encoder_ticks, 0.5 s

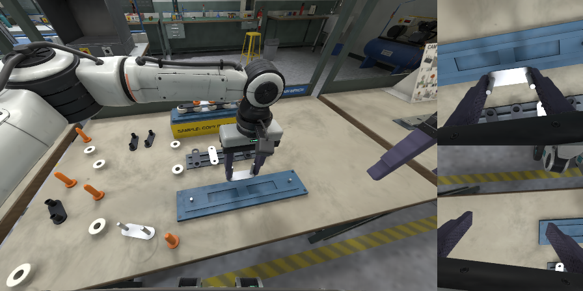R joints 107 84 -77 120 -72 115 -140, 315 -390 198, 0 0 -100, 0 100 0, 128. L joints 100 2 -93 89 100 -88 98, 389 -68 88, 0 0 -100, -18 98 1, 72. Torso joints 330. Base. Camera 150 0 450, 69 0 -72, 0 -100 0
3270,3006,1175,3413,1229,3359,455,128,3182,2066,991,3064,3184,1049,3163,72,330,0,0,2048

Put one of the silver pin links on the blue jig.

3267,3008,1173,3416,1227,3354,455,128,3157,1927,982,2941,3165,1066,3188,60,332,0,0,2048
